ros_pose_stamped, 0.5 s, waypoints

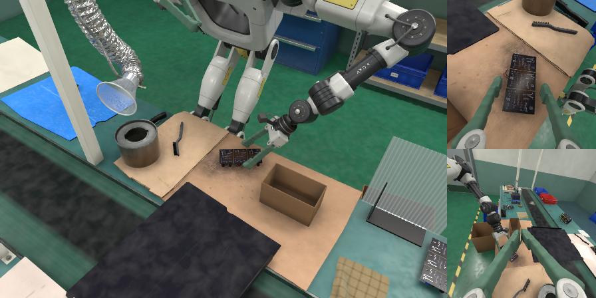R 414 148 1203, 25 88 -40, 94 -12 32, 0. L 412 343 786, 37 -55 -75, -84 -55 -1, 90. Camera 1142 718 1658, -58 -38 -72, -54 84 0
right_pose: {position: {x: 0.4144, y: 0.1481, z: 1.2030}, orientation: {x: -0.567, y: -0.614, z: -0.490, w: 0.248}}
right_gripper: {position: 0.0003}
left_pose: {position: {x: 0.4124, y: 0.3430, z: 0.7865}, orientation: {x: 0.822, y: -0.446, z: 0.313, w: 0.165}}
left_gripper: {position: 0.0900}

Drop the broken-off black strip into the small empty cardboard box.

right_pose: {position: {x: 0.4142, y: 0.1479, z: 1.2031}, orientation: {x: -0.567, y: -0.614, z: -0.490, w: 0.248}}
left_pose: {position: {x: 0.4150, y: 0.3320, z: 0.8807}, orientation: {x: 0.784, y: -0.481, z: 0.341, w: 0.194}}
left_gripper: {position: 0.0323}
